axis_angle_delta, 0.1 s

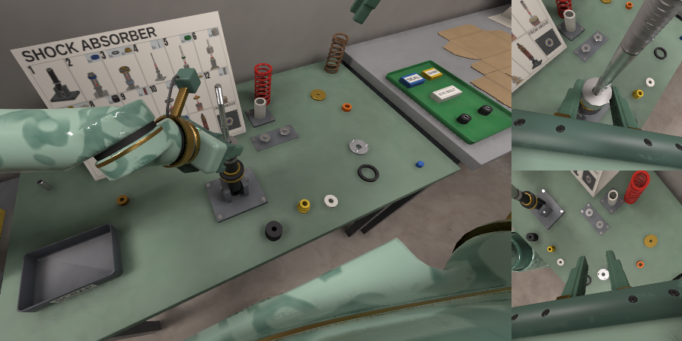R 526 -393 360, 15 30 -94, 88 -48 -1, 28. L 438 -84 212, 36 -60 -72, -85 -52 0, 39. Camera 162 -27 544, 50 -21 -84, -39 -92 0

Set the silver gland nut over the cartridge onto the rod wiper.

right position: 0.1 0.0 -0.1
left position: 0.1 0.0 -1.2; gripper: 2.9
